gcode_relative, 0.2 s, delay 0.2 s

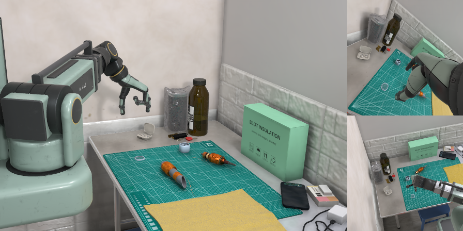R 402 406 196, 0 0 -100, 100 0 0, 51, tips 15 1 124, 15 90 124, 6 44 74, -10 40 66. Camera -24 -980 661, 36 88 -32, 93 -37 2

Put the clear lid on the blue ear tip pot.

G91 G1 X3.8 Y3.7 Z-39.7 A0.1 B0.3 C-0.6 S29.6
M100 (thumb) 0.2 4.8 -5.6
M100 (index) 0.0 -0.8 -3.0
